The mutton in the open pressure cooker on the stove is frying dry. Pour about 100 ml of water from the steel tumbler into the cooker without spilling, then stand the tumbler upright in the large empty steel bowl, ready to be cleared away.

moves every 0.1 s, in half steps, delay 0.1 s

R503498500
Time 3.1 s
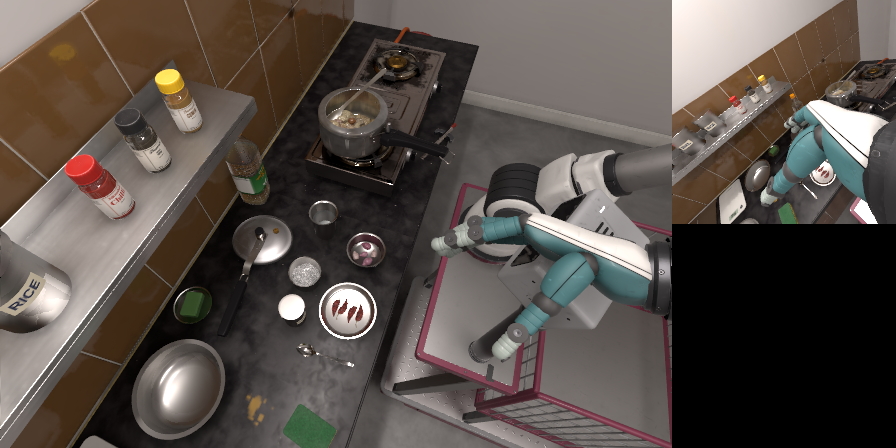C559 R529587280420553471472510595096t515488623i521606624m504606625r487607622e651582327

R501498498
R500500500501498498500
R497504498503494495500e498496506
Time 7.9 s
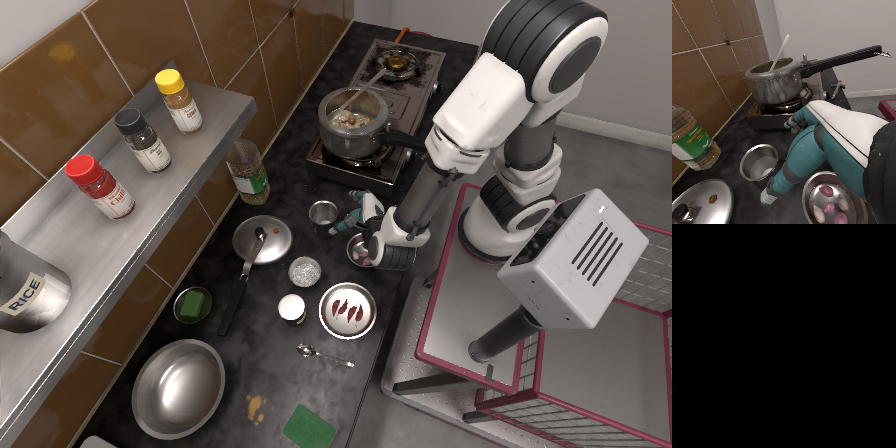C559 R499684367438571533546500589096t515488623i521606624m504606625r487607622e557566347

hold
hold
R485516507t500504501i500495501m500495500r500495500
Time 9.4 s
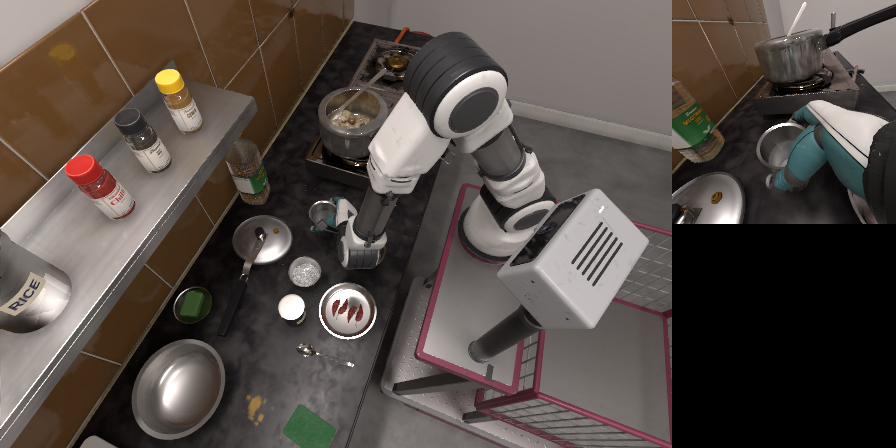C559 R485702376438571533546500589067t515506624i521587625m504589625r488589622e535578345

Rt500499500i500495500m500495500r500495500
Ri500495500m500495500r500495500
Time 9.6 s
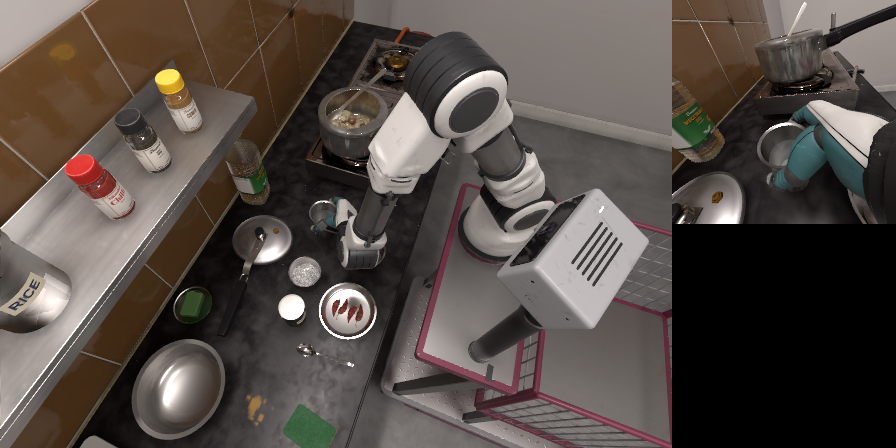C559 R484702376438571533546500589062t515508624i521584625m504586625r488586622e535578345

Ri500495500m500495500r500495500
Ri500495500m499500500r500495500
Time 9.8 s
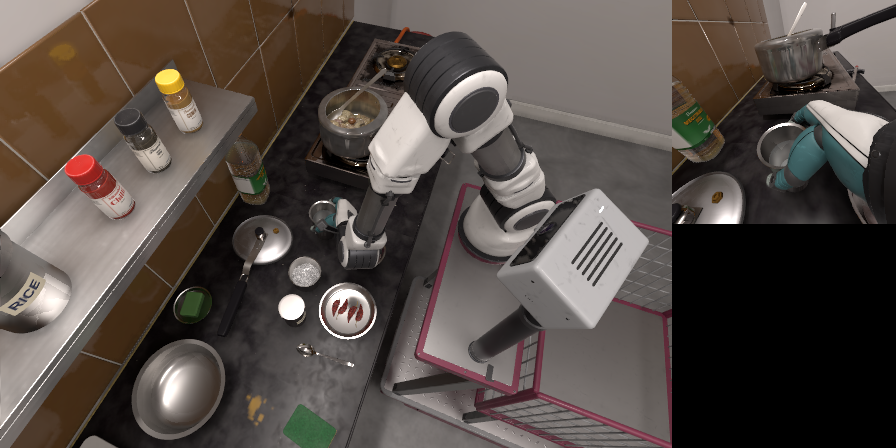C559 R484702376438571533546500589061t515506624i521581625m504583625r488583622e535578345

Rt500502500i500499500m499500500r500494500
Rt501519499i500493499m500496499r500496500
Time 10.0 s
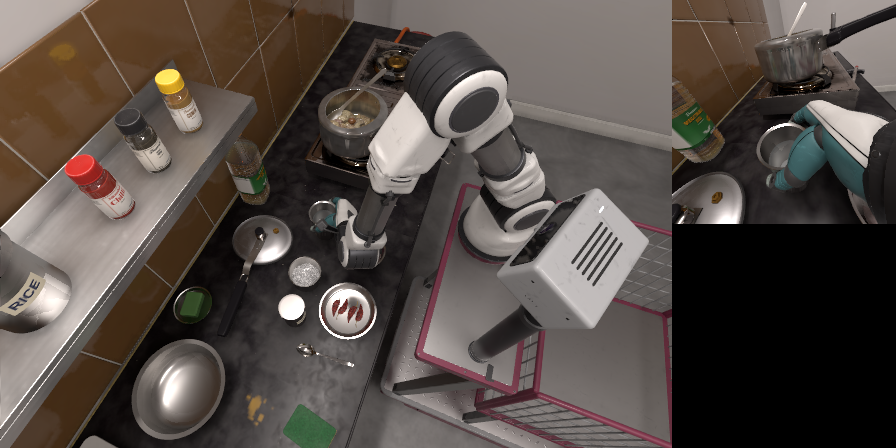C559 R484702376438571533546500589060t515506624i521579626m504582625r488580622e535578345

Rt502535495i500484497m501490498r500496499
R501496498t503545489i499477494m501487497r500494499
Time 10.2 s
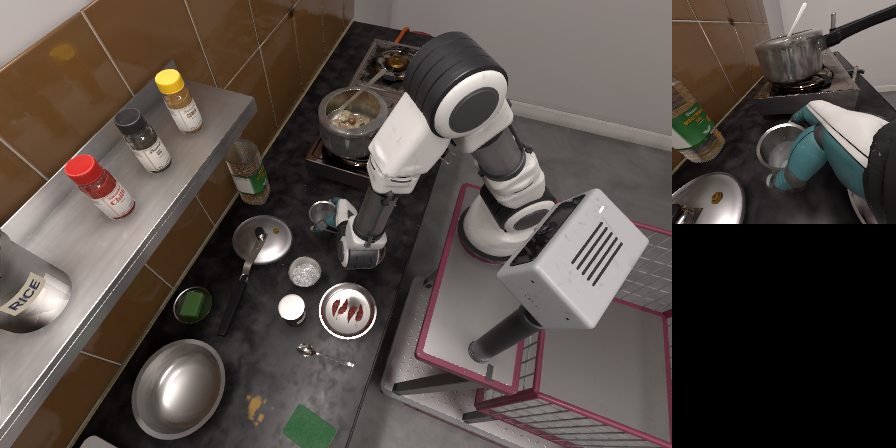C559 R484702376438571533546500589058t515507624i521579625m503582625r488579622e535578345

R501482498i499476494r500493499
R503464500t503544488i499474494m500485497
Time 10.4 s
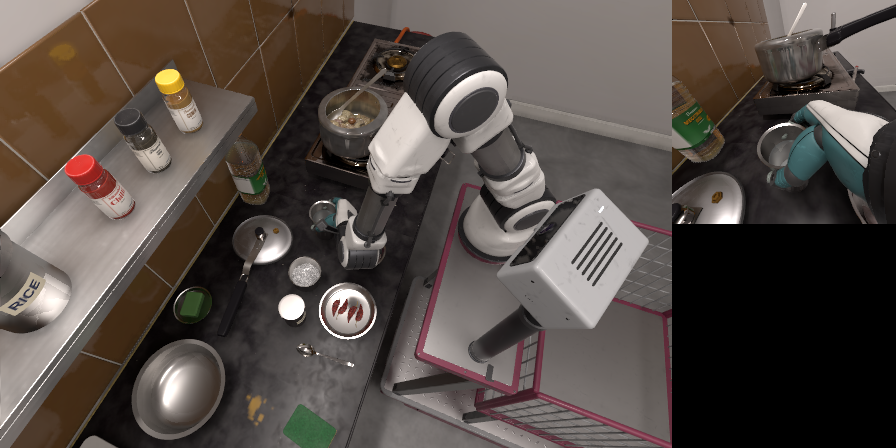C559 R484702376438571533546500589055t515510624i521578625m504582625r487579622e535578345

R503448500r501493499
R503436500500502500500
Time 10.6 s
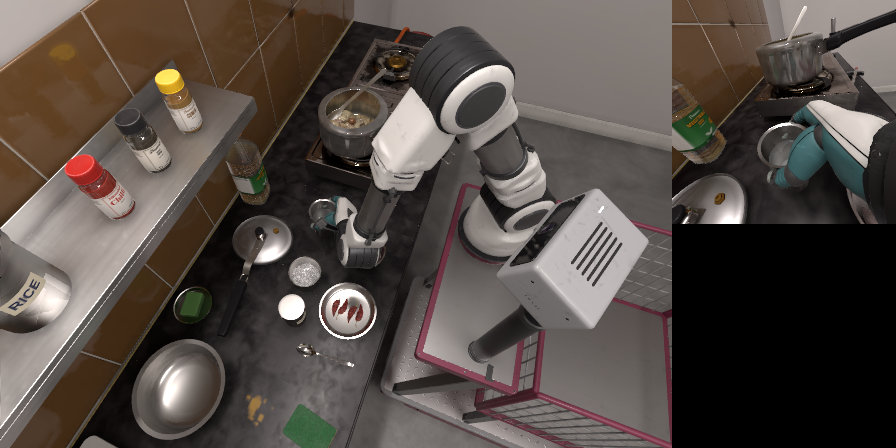C559 R484699376438571533546500589054t516510624i520578625m504581625r487579622e538576346

R501426498
R500416500
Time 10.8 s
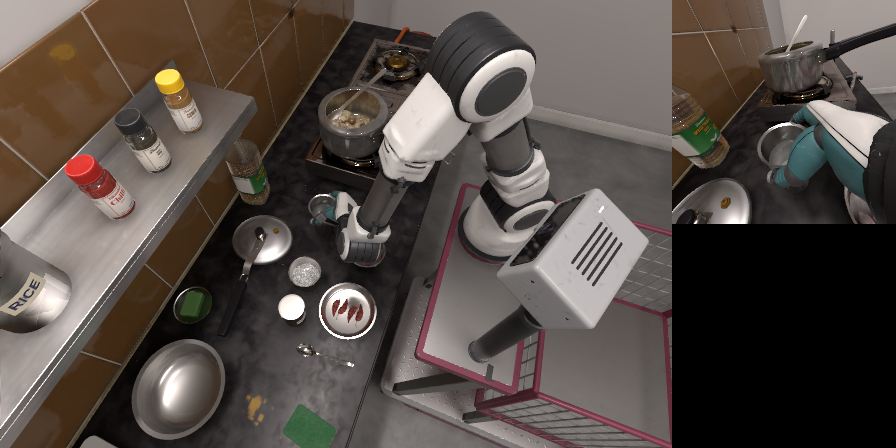C559 R485692376438571533547500588054t516510624i520578625m503581625r487579622e543572348

R500404500
R503394500500502500500
